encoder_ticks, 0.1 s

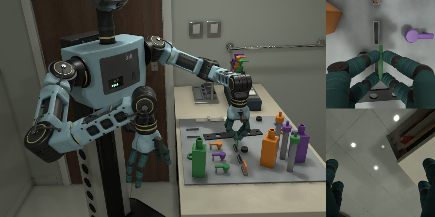R joints 55 45 -44 105 70 -114 -44, 471 -232 186, 0 0 -100, 0 100 0, 112, tips 19 -66 131, 19 66 131, -19 66 131, -19 -66 131. L joints 55 40 -54 91 63 -101 80, 516 222 105, 1 0 -100, -76 -64 -1, 0, tips 19 9 130, 19 -8 130, -19 -8 130, -19 8 130. Torso joints 727. Base. Camera 987 -733 720, -61 67 -43, 76 65 -4
2677,2560,1549,3243,2848,751,1547,112,19,-66,131,19,66,131,-19,66,131,-19,-66,131,2677,2504,1435,3081,2769,901,2955,0,19,9,130,19,-8,130,-19,-8,130,-19,8,130,727,0,0,2048

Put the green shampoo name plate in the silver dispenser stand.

2677,2559,1549,3243,2848,751,1547,112,19,-66,131,19,66,131,-19,66,131,-19,-66,131,2606,2635,1478,3229,2818,901,2975,0,19,-4,124,19,13,119,-19,13,118,-19,-13,118,727,0,0,2048
